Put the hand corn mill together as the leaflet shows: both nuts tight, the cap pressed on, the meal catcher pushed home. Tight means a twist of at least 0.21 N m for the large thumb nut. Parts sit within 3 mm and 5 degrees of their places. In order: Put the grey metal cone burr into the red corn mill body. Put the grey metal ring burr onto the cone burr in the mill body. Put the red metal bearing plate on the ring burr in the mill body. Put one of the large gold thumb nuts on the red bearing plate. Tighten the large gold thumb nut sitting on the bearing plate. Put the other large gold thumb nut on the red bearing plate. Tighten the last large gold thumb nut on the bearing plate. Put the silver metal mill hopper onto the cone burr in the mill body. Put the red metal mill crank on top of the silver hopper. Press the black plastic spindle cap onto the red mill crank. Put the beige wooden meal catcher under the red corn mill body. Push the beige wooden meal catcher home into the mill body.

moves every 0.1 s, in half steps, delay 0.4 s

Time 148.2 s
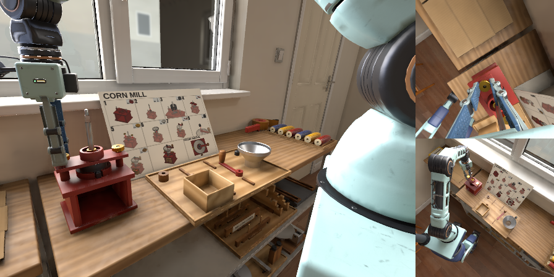C518 R421542355500600501466499594028e495429331

R500498500502604500500
R500498500502602500500
R498498498502602500500
R498498498502604500500
R498498500502602500500
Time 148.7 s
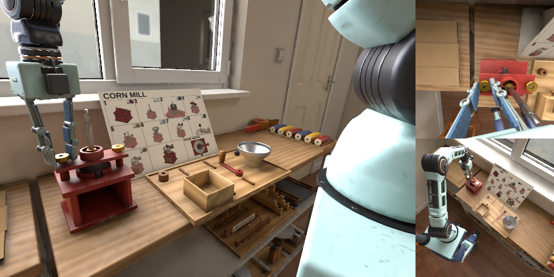C518 R422542355500600501568499573028e492430322

R500498500502602500500
R498498500502602500500e486510466
R498496500502604500500
R498496500502602500500
R498498498500604500500
